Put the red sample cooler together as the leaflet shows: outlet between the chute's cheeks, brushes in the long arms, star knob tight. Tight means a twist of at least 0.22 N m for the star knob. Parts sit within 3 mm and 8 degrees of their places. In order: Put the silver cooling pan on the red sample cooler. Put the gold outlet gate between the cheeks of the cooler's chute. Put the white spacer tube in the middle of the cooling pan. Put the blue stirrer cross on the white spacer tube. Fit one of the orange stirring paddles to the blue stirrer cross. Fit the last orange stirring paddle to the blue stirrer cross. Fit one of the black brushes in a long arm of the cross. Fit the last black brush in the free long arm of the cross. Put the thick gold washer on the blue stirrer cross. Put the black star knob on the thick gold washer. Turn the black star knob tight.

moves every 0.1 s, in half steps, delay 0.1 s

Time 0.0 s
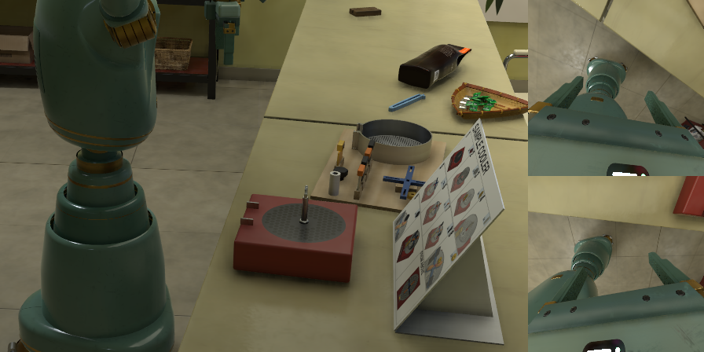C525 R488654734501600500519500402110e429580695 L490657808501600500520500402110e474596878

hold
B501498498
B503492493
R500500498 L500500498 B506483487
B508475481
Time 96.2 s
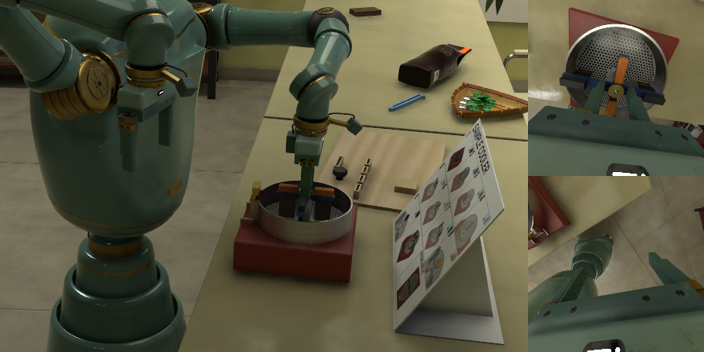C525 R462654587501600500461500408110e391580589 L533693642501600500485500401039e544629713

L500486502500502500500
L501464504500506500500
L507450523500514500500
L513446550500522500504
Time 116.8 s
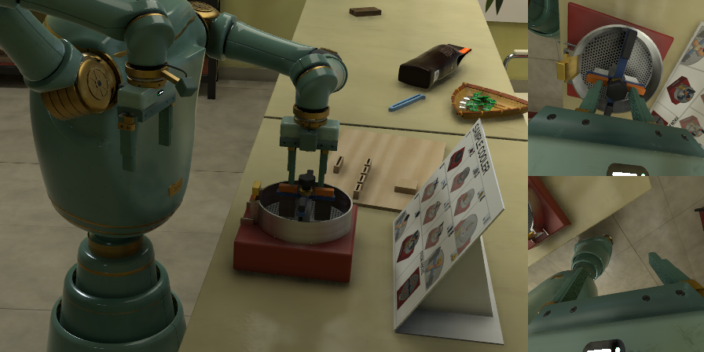C525 R462654587501600500461500408110e391580589 L533688642500600501600500499047e543650712

L498500500498396500500
L500498500498396500500
L500498502500396500500
L500498502500396500500
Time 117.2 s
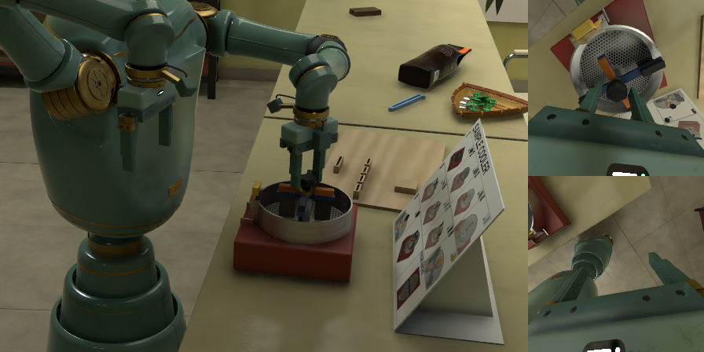C525 R462654587501600500461500408110e391580589 L533688642500600500570500571047e545642713

L498498500500396500500
L498498500500396500500
L500498500500396500500
L500498500500396500500
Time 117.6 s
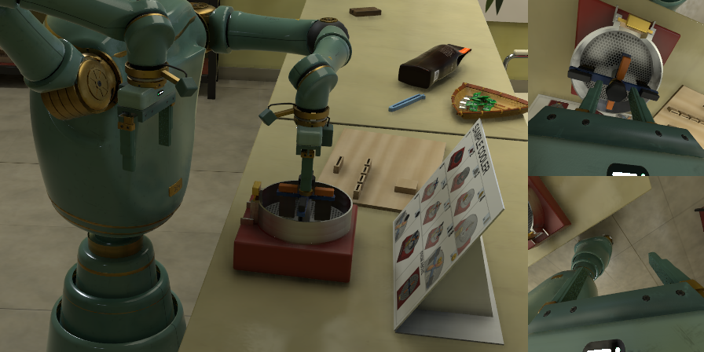C525 R462654587501600500461500408110e391580589 L533688642500600500497500600047e545633713

L500498500500396500500
L500498502498396500500
L500498502498396500500
L498498500500396502500
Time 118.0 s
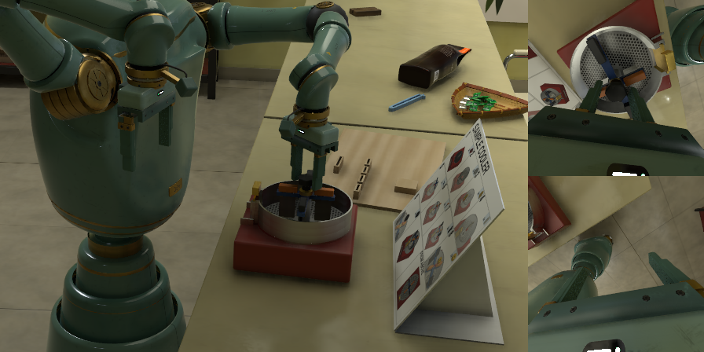C525 R462654587500600500461500408110e391580589 L533688642500600500426500567047e543625713

L498498500500396502500
L500498500500396500500
L500498500500396500500
L500498502500396500500
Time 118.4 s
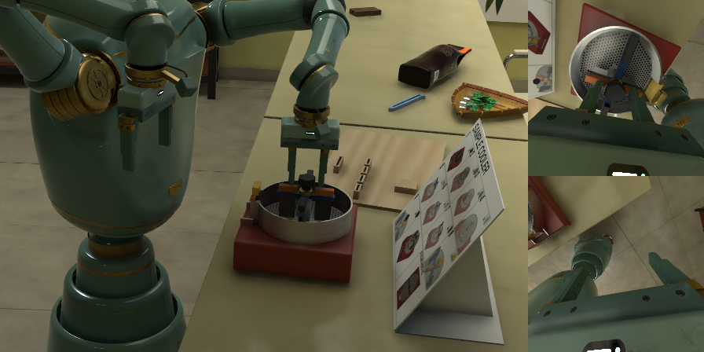C525 R462654587500600500461500408110e391580589 L533688642500600499400500493047e541616712

L498498502500396500500
L498498500500396500500
L500498500500396500500
L500498502500396500500e485476494
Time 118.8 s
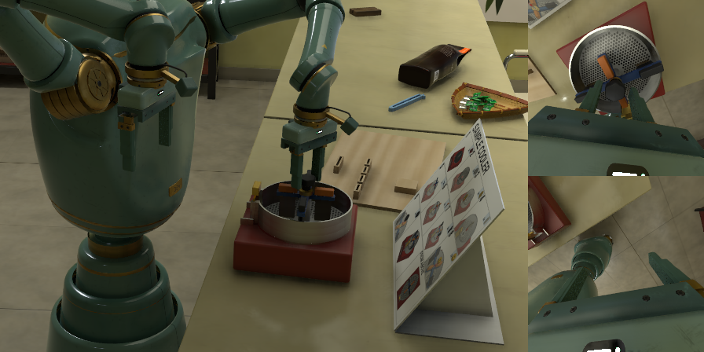C525 R462654587500600500461500408110e391580589 L533688642501600500436500423047e537608710

L500498502500420500500
L500500500500464500500
L500500500
L498500502500500500500
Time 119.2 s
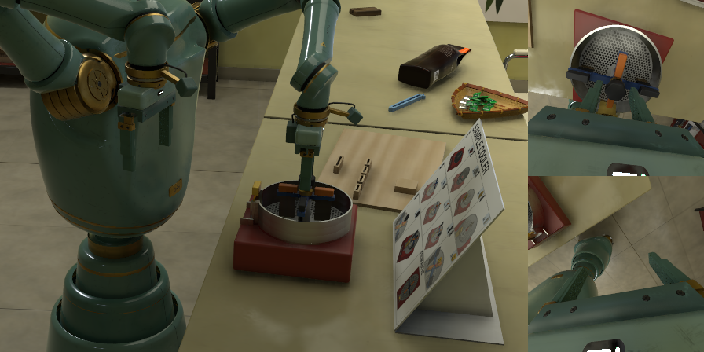C525 R462654587500600500461500408110e391580589 L533688642501600500487500401047e534604708

hold
hold
L500500500500500500460
L500500500500500500460
L500500500500500500460
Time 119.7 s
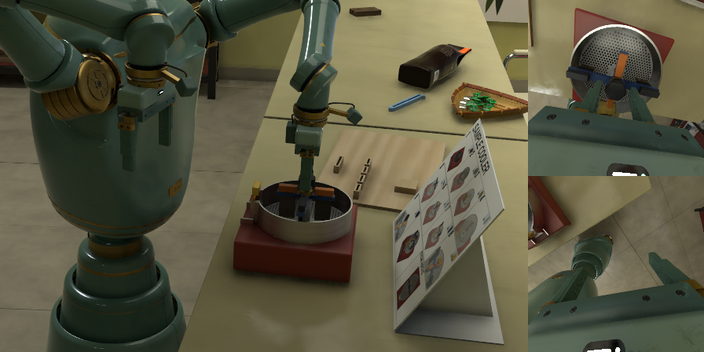C525 R462654587501600500461500408110e391580589 L533688642501600500488500401042e534604708

L498500500498500500490
L498500500498524500490
L498500500500566500490
L500500498500594502500
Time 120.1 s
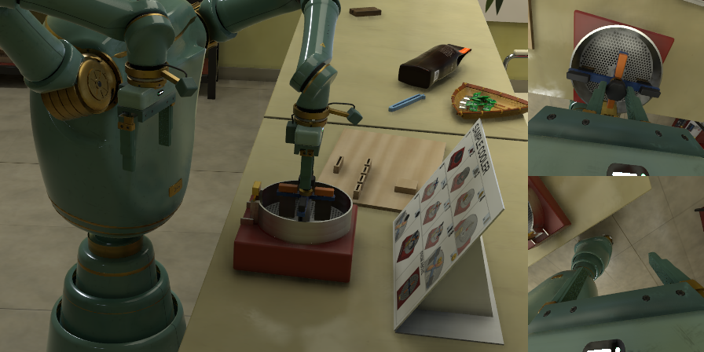C525 R462654587501600500461500408110e391580589 L533688642501600500481501402034e534605709

L498500498500602502500
L498500498498602500500
L498500498498602500500
L498498498500604502500
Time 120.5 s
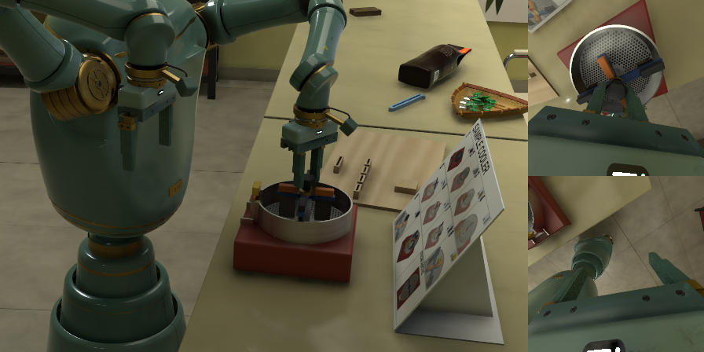C525 R462654587501600500461500408110e391580589 L533688643501600500426501433034e540613711

L498498498500604502500
L498498498498602502500
L496498497498602502500
L496498497500604502500
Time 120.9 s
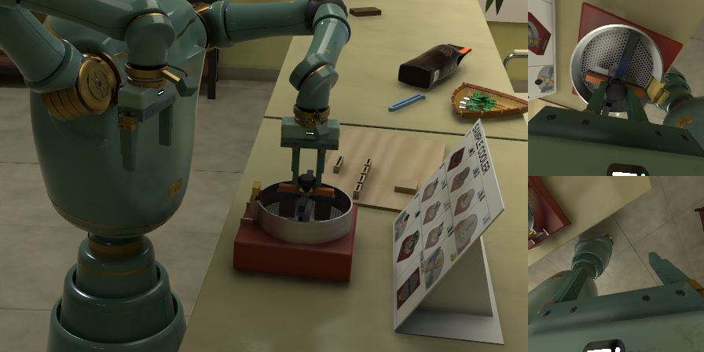C525 R462654587501600500461500408110e391580589 L533688643501600500401501515034e543622713

L496498497500604502500
L496498497500604502500
L496498499500604502500
L496498499500602502500
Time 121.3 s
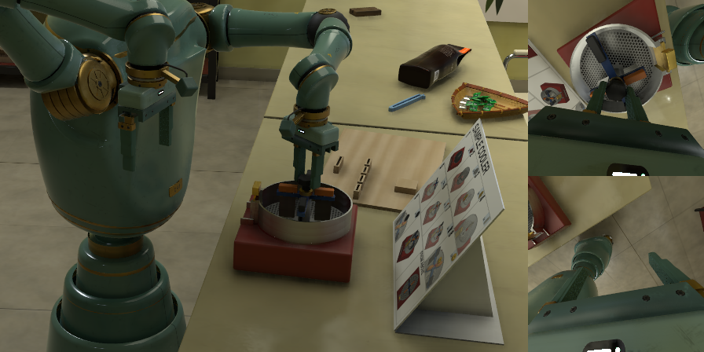C525 R462654587501600500461500408110e391580589 L534688642501600500441501581034e545631714

L496498499502602502500
L496498499502604502500
L496498499502604500500
L496498499502602500500
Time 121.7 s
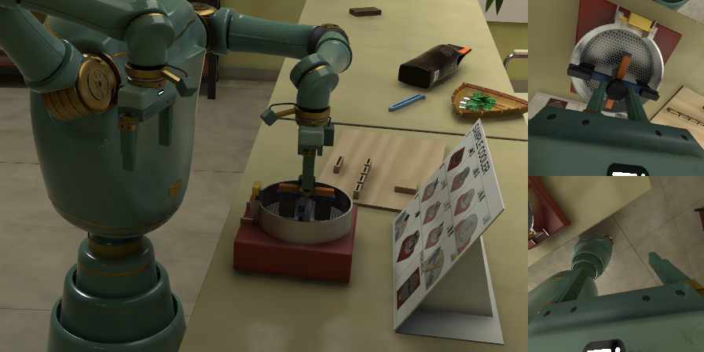C525 R462654587500600500461500408110e391580589 L534688642500600500515500599034e545639714

L496498499502604500500
L496498501502604500500
L496498501502602500500
L496498501500602500500
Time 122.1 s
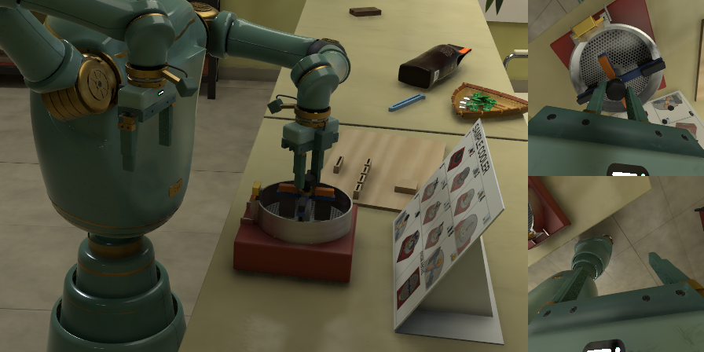C525 R462654587500600500461500408110e391580589 L534688642500600500580500559034e544647713

L496498501500604500500
L496498501500604500500
L498498502500604500500
L498498502500604500500
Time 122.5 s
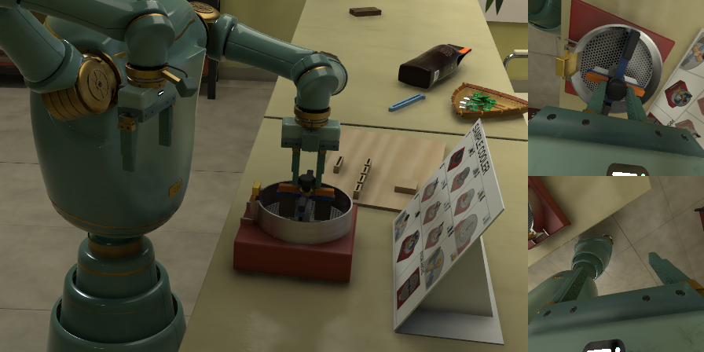C525 R462654587500600500461500408110e391580589 L533688642500600501599500486034e543653711

L498498502500602500500
L498498502500578500500
L498498502500536500500
hold
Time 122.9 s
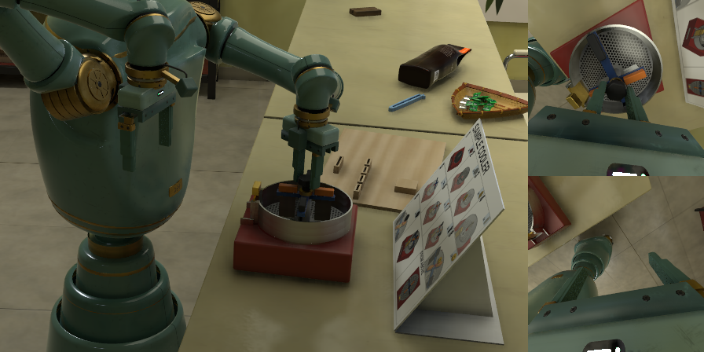C525 R462654587500600500461500408110e391580589 L533688642501600501565500424034e540659709

hold
L500498502500500500514
L500498502500500500513
hold
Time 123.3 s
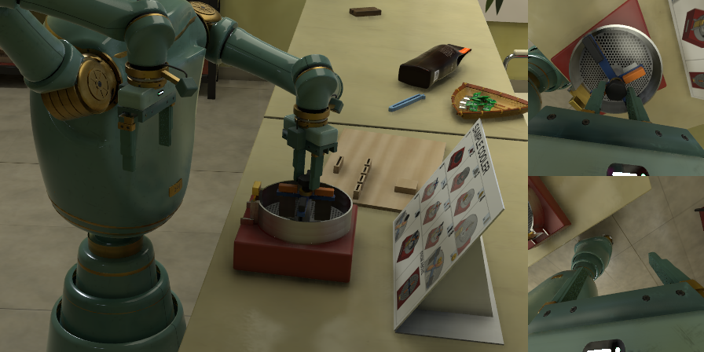C525 R462654587501600500461500408110e391580589 L533688642501600501562500421048e540660709

L498500500
L498500500500492500500
L498498500500454500500
L500498500500416500500
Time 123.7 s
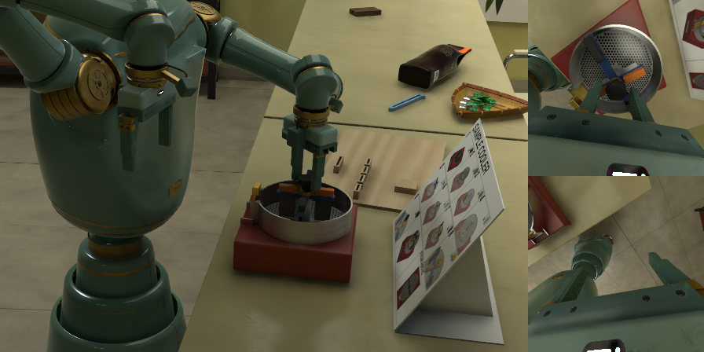C525 R462654587501600500461500408110e391580589 L533688642500600501562500422047e540659709

L500498500498400500500
L500498502498396500500
L500498502500396500500
L500498500500394500500e507466507
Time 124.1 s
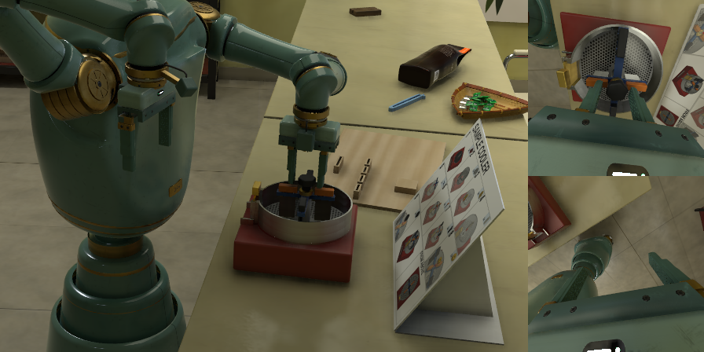C525 R462654587501600500461500408110e391580589 L533688642500600500599500483047e543652711

L500498500500394500500
L500498500500396500500
L500500500500396500500
L500500502500398500500
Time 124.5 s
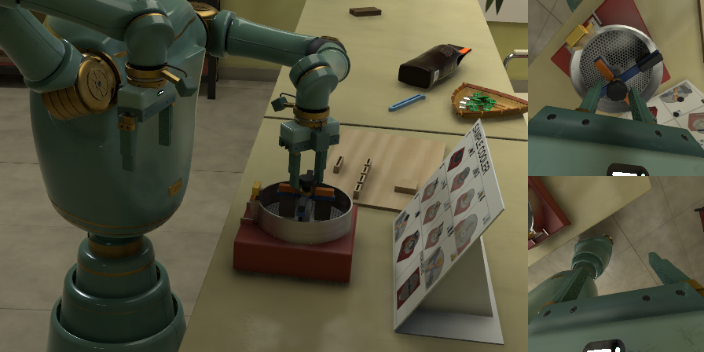C525 R462654587501600500461500408110e391580589 L533688642500600501580500560047e544643713

L500498502498396500500
L498498500498396500500
L498498500500396500500
L500498500500396500500
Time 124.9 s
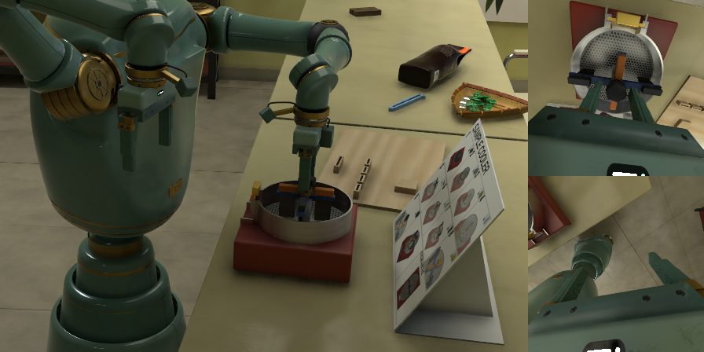C525 R462654587500600500461500408110e391580589 L533688642500600500512500599047e545635714

L500498502500396500500
L498498502500396502500
L500498502500396502500
L500498500500396500500
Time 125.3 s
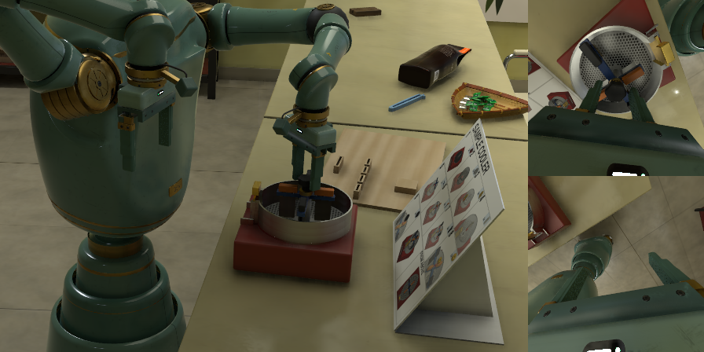C525 R462654587500600500461500408110e391580589 L533688642500600500437500577047e544626713

L500498500500396500500
L500498500500396500500
L498498500500396500500
L498500502500396500500
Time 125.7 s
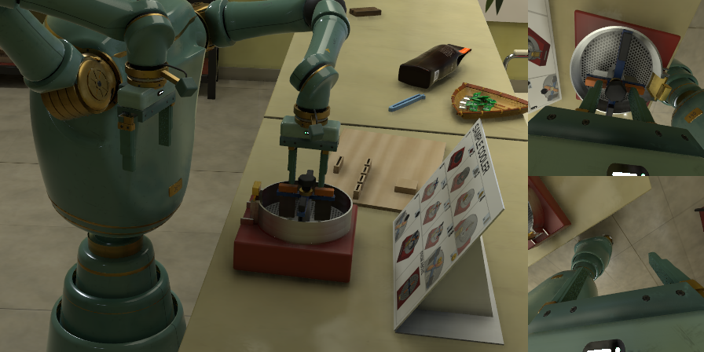C525 R462654587500600500461500408110e391580589 L533688642500600499400500508047e541618712

L498500502500396500500
L500498500500396500500
L500498500500396500500
L500498502500404500500
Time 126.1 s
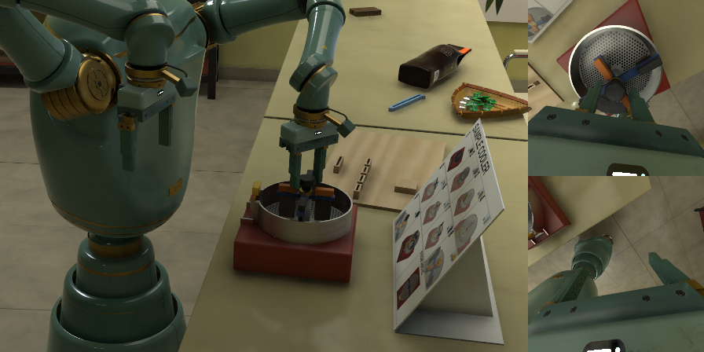C525 R462654587500600500461500408110e391580589 L533688642501600500425501433047e537609710

L500500502498442500500
L498500502498482500500
hold
L500500500
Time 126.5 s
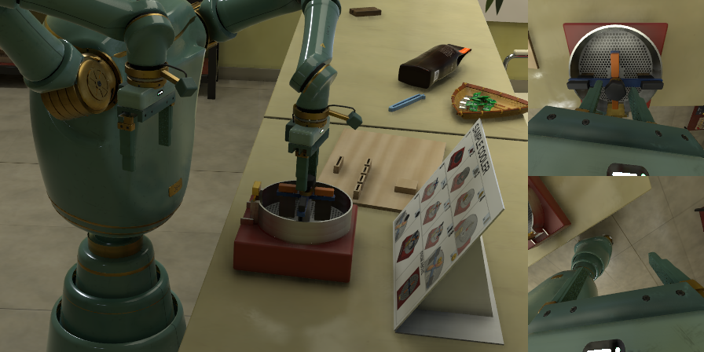C525 R462654587500600500461500408110e391580589 L533688642501600500463500407047e535605709

L500500500500500500460
L500500500500500500460
L500498500500500500460
L498498500500500500490
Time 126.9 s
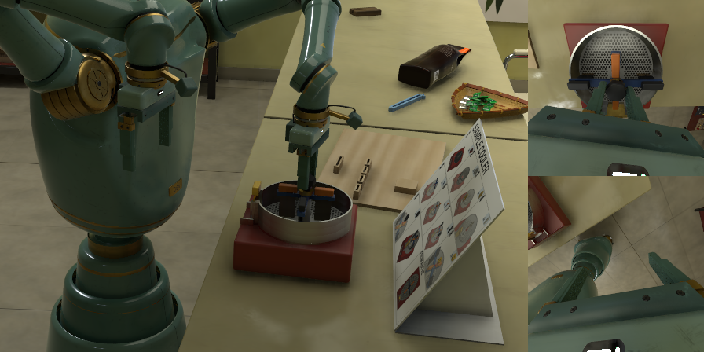C525 R462654587501600500461500408110e391580589 L533688642501600500463500407034e535605709

L498498500500508500490
L498498500500546500490
L498498500500586500500
L498498500500604500500
